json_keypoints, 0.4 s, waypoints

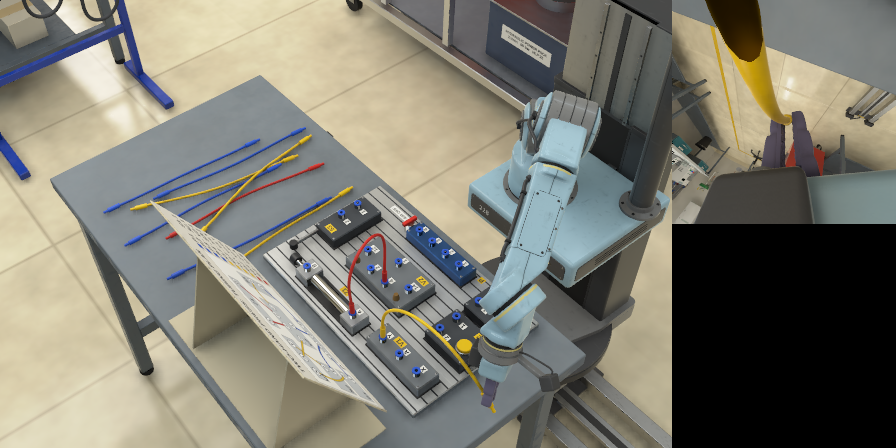R 615 398 148, 32 17 -93, -83 -41 -36, 9. Base. Camera 1201 881 1398, -37 -56 -74, -80 60 -5
{"arm": {"points": [576.2, 377.9, 259.5, 626.8, 404.4, 152.9, 603.0, 392.5, 142.5]}, "base": [0.0, 0.0, 0.000]}

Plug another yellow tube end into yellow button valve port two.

{"arm": {"points": [497.6, 345.2, 257.2, 551.0, 347.9, 149.3, 538.9, 332.6, 144.8]}, "base": [0.0, -0.1, 0.000]}
